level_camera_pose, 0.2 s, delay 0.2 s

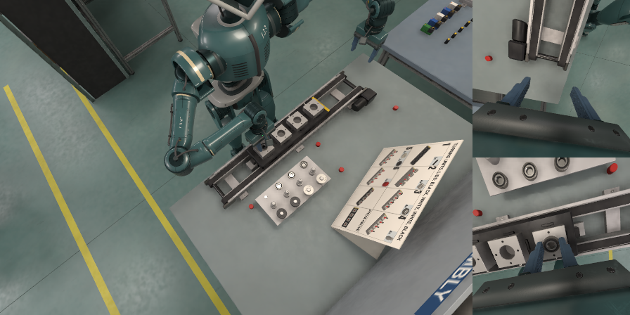R -9 936 436, 11 99 -13, -78 0 -63, 31. L 424 872 810, 0 100 0, -63 0 78, 80. Base. Camera 1943, -12 92 38, 99 13 0
R498734359511599487422500437031 L606718453500600500437500578080 B500500500

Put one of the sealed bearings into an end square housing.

R497736359506600493422500437019
